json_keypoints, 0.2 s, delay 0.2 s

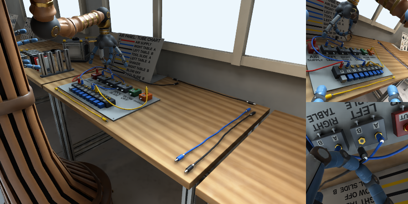R 490 127 130, 0 0 -100, 88 48 0, 0, tips 0 -9 166, 121 0 175, 0 9 166, -121 0 174. L 123 298 244, 84 -55 2, -19 -26 95, 195, tips 0 110 179, 110 0 179, 0 -109 179, -109 0 179. Camera -220 -1006 505, 63 64 -44, 72 -70 0
{"right": {"points": [489.9, 127.7, 250.4, 480.8, 122.6, 130.5, 498.4, 132.2, 130.4], "thumb": [0.0, -8.6, 166.1], "index": [120.9, 0.0, 174.6], "middle": [0.5, 9.5, 166.2], "ring": [-120.9, 0.1, 174.1]}, "left": {"points": [22.1, 363.6, 242.1, 102.2, 269.7, 345.9, 142.8, 326.2, 142.1], "thumb": [0.0, 109.8, 178.6], "index": [110.1, 0.0, 178.6], "middle": [0.0, -109.4, 179.4], "ring": [-109.3, 0.0, 179.3]}}

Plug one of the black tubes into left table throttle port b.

{"right": {"points": [489.6, 127.5, 231.9, 481.3, 122.9, 111.9, 498.7, 132.6, 112.0], "thumb": [0.0, -1.1, 160.0], "index": [121.3, 0.0, 174.0], "middle": [0.2, -0.2, 159.2]}, "left": {"points": [22.1, 363.4, 242.1, 102.3, 269.5, 345.9, 142.9, 326.0, 142.0], "thumb": [0.0, 110.3, 178.7], "index": [110.2, 0.0, 178.5], "middle": [0.0, -109.8, 179.2], "ring": [-109.9, 0.0, 179.5]}}
